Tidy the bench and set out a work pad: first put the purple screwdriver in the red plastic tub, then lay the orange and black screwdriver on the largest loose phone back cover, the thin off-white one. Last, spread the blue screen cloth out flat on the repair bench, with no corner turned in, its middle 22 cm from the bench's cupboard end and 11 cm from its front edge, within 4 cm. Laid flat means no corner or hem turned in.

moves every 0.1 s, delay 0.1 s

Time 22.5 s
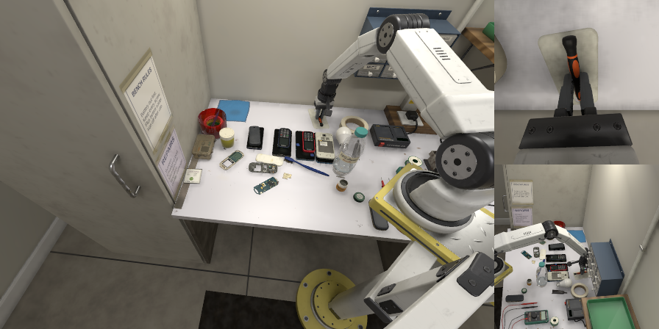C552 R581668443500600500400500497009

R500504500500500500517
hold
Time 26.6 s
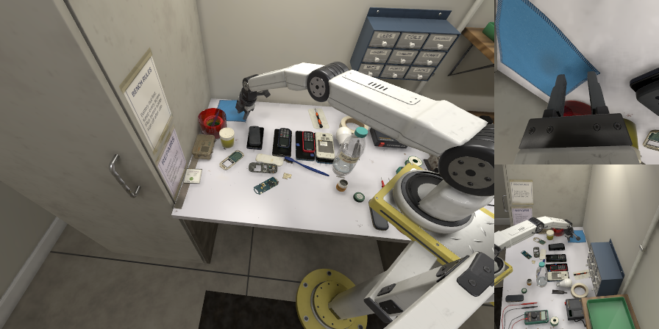C552 R496667445479595525560533427029

R501507499499500500500
R507504499497500498500
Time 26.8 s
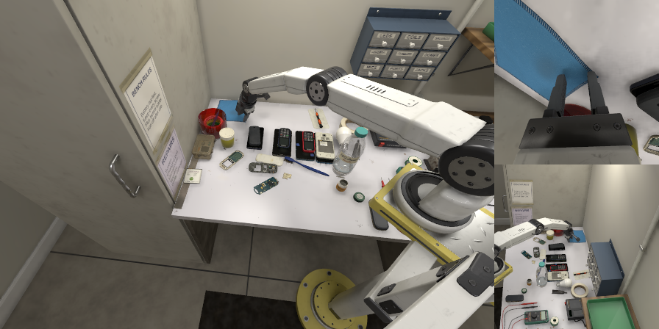C552 R496668445479595525560532427029

R514504498496500496500
R522505497494500495500
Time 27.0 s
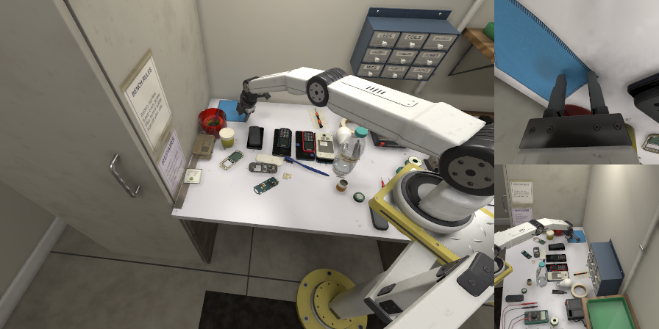C552 R498668445482596522561529426029

R527505495492500494500
R531505494491500492500
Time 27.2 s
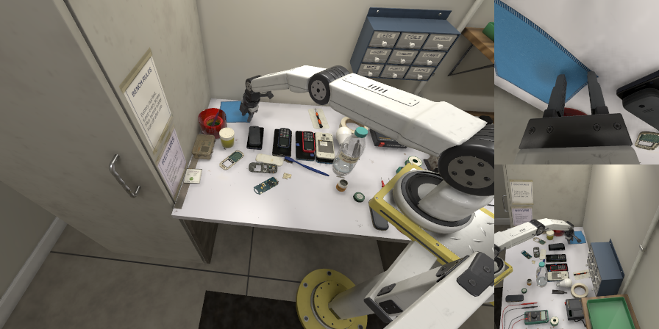C552 R503668444486597517562522424029

R533506494490500491500
R535506494489500492500
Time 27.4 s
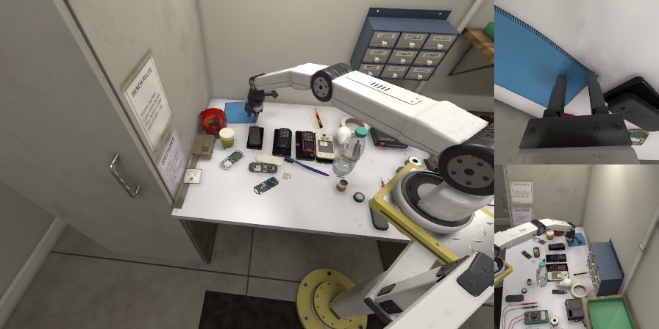C552 R510669443492599510563513423029

R535505495490501492500
R533504495493505494500
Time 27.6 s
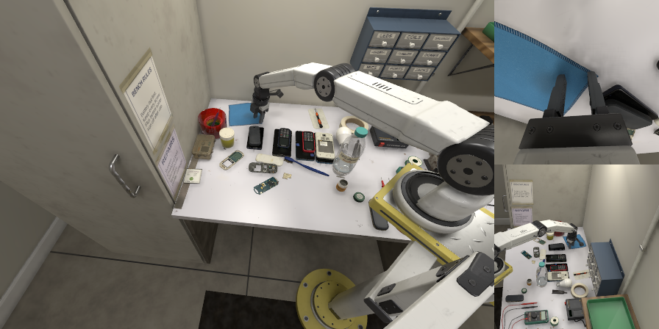C552 R517669442497600503563504422029

R531504495497508497500
R526503496499509499500
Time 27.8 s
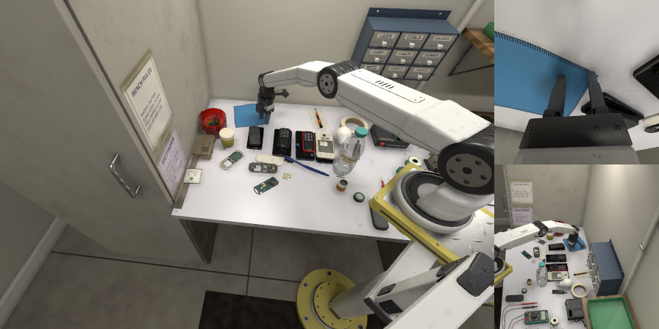C552 R523670441500600501558501419029

R520501497499509500497
R510494498500507501500
